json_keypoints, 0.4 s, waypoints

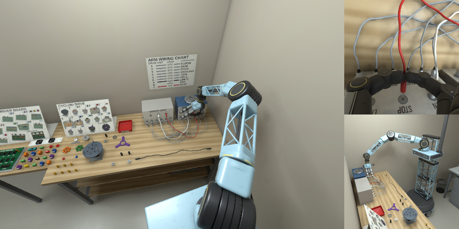R 836 -310 116, 4 14 -99, 15 98 14, 0, tips 0 -7 157, 30 126 156, 0 15 158, -30 127 155. Base. Camera 17 177 1075, 67 -22 -71, -31 -95 0
{"arm": {"points": [830.7, -326.3, 234.5, 834.1, -319.6, 114.3, 837.0, -300.0, 117.1], "thumb": [0.0, -6.8, 157.1], "index": [30.3, 126.1, 155.7], "middle": [0.0, 15.5, 158.4], "ring": [-30.3, 126.7, 155.0]}, "base": [0.0, 0.0, 0.000]}

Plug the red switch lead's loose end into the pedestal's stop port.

{"arm": {"points": [838.3, -326.7, 235.1, 841.6, -320.0, 114.9, 844.5, -300.4, 117.7], "thumb": [0.0, -3.3, 154.6], "index": [30.3, 125.5, 156.0], "middle": [0.0, 10.4, 156.1], "ring": [-30.3, 126.7, 154.9]}}
